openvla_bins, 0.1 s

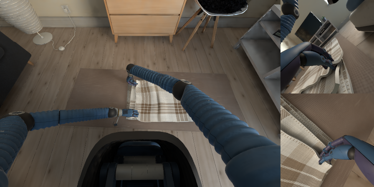R -52 -103 1055, 53 38 76, -85 16 51, 7, tips 15 24 144, 24 46 143, 6 47 143, -10 45 138. L -40 207 911, 55 32 77, -83 28 48, 6, tips 15 -26 144, 23 -47 143, 6 -47 143, -10 -42 138. Camera 980, 1 -41 -91

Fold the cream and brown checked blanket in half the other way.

123 124 129 129 126 130 0 128 132 128 127 127 127 128 127 128 128 128 128 123 128 127 128 134 126 0 128 127 128 128 128 128 128 129 128 128 128 128
